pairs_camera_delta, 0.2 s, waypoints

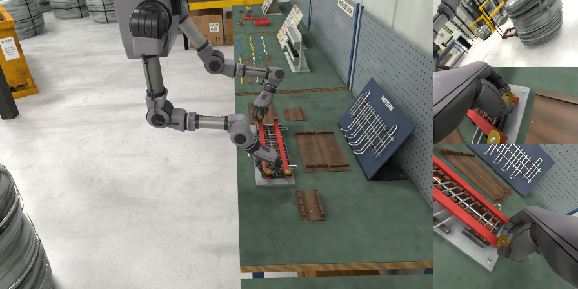R 205 106 1498, 8 85 53, 99 -11 3, 24, tips 14 27 124, 22 67 125, 5 65 126, -12 42 56, -28 40 51. L 220 -138 1892, 7 85 52, 71 -41 57, 24, tips 16 -26 125, 22 -66 125, 5 -65 126, -12 -43 56, -28 -40 51. Base. Camera 955, -7 -85 -52

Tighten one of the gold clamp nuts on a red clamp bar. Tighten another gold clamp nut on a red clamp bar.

R: position x=+0 y=-1 z=-3 rotation rx=-1.5 ry=-13.4 rz=-7.8 grip=+1 thumb thumb_x=+0 thumb_y=+0 thumb_z=+0 index index_x=+0 index_y=+1 index_z=+0 middle middle_x=+0 middle_y=+1 middle_z=+0 ring ring_x=+0 ring_y=+0 ring_z=+1 little little_x=+0 little_y=-1 little_z=+1 | L: position x=+0 y=-2 z=-2 rotation rx=-0.7 ry=-12.9 rz=-8.5 grip=+1 thumb thumb_x=+0 thumb_y=+0 thumb_z=+0 index index_x=+0 index_y=+0 index_z=+0 middle middle_x=+0 middle_y=-1 middle_z=+0 ring ring_x=+0 ring_y=+1 ring_z=+1 little little_x=+0 little_y=+1 little_z=+1
